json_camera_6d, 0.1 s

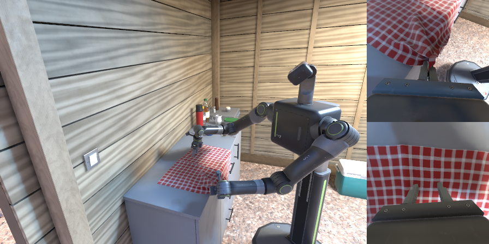R 90 244 1608, -12 88 46, 40 -38 83, 50. L 199 411 1215, -1 39 92, 100 -5 3, 2. Camera 830, -6 -94 -34
{"right": {"position": [0.090, 0.244, 1.608], "rotation": [-0.907, -0.285, 0.310, 0.404, -0.379, 0.833], "gripper": 0.050}, "left": {"position": [0.199, 0.411, 1.215], "rotation": [-0.054, -0.920, 0.387, 0.999, -0.047, 0.027], "gripper": 0.002}}

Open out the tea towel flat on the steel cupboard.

{"right": {"position": [0.048, 0.250, 1.604], "rotation": [-0.895, -0.346, 0.283, 0.401, -0.341, 0.850], "gripper": 0.050}, "left": {"position": [0.200, 0.411, 1.215], "rotation": [-0.054, -0.921, 0.386, 0.999, -0.047, 0.027], "gripper": 0.000}}
